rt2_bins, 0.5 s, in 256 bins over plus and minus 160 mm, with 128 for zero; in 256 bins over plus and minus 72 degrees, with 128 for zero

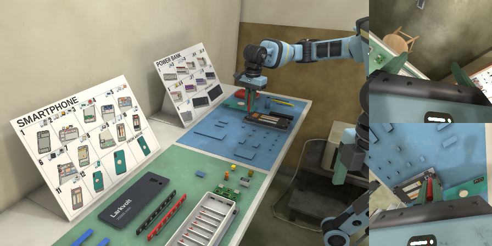R 458 -320 915, 0 0 -100, 83 -56 0, 11. L 290 389 1041, 0 0 -100, -25 97 0, 110. Base. Camera 530 855 1418, 15 -87 -46, -98 -17 0

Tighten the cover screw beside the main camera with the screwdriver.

0 130 128 128 129 128 226 246 128 128 128 128 128 128 0 128 128 128
